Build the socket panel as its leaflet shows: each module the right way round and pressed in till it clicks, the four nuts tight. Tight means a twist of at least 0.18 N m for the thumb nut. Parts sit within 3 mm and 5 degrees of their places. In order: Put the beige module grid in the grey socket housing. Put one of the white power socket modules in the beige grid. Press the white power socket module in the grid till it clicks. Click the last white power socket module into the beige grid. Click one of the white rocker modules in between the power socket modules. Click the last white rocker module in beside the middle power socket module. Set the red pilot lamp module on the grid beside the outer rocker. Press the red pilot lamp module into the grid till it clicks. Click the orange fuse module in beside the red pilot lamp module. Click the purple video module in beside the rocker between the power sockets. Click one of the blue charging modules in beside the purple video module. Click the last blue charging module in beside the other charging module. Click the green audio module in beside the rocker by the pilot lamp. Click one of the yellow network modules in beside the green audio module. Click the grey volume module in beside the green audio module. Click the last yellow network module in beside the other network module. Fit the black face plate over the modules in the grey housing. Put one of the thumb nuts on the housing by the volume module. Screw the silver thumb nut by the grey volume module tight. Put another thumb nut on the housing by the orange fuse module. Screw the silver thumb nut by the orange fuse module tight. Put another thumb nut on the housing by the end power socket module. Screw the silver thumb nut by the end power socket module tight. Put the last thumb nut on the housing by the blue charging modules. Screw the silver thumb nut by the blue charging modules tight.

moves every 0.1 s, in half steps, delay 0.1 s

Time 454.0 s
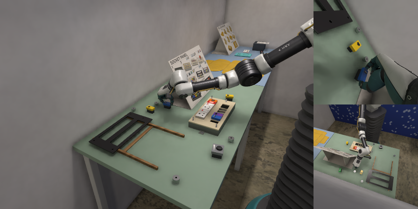C529 R506642508518593531414500551024t515519624i514572625m506544567r490540560l479540554e598585467

R504468499500498500500m500500497r500501498l500501498
R503452497
R506440491504498499500i502471490m500501498r500501498
R514436474513498495500
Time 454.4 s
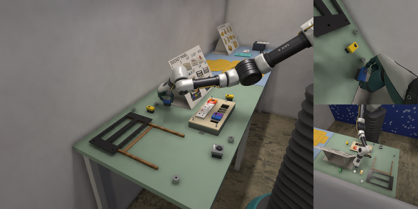C529 R506636508518593531413500550024t515519624i517573626m507544564r490541558l479541552e599585470

R526438455520496492500m500501499l500501499
R542450438522496493500r499501499
R554462432522498495500
R562476432517500496500
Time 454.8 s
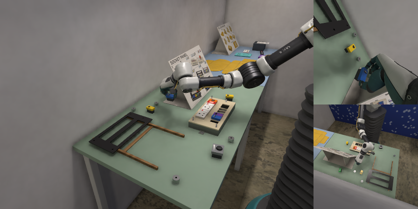C529 R512625499520588543412497547024t515519624i516573625m506545563r490542556l478542551e603589470

R566482433513502497500
R568488435508502500500
R570490436
R572492436502504502500
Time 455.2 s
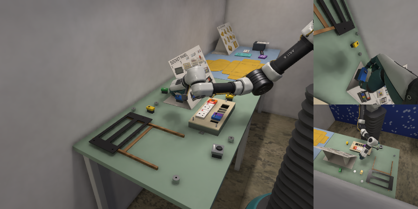C529 R524622487521584550412494547024t515519624i516573625m506545563r490542556l478542551e611596466

R573492436499504504500
R572494434495504505500
R570492436492504507500
R569490439489504506500
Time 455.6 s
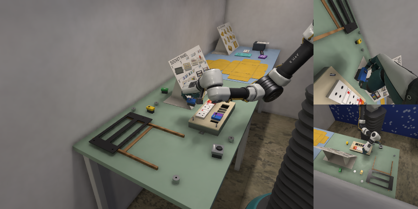C529 R538621474519585548413491549024t515519624i516573625m506545563r490542556l478542551e621603462

R570492442487504505500
R569496446485504503500
R564502451485506503500
R557510457485504501500
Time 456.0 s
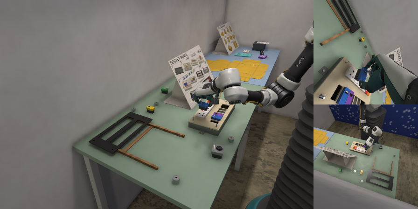C529 R551620463517590540415493552024t515519624i516573625m506545563r490542556l478542551e631608456

R549518462486504499500t504530491r500501500
R539526470489502495500
R528528477491502496500
R518530485
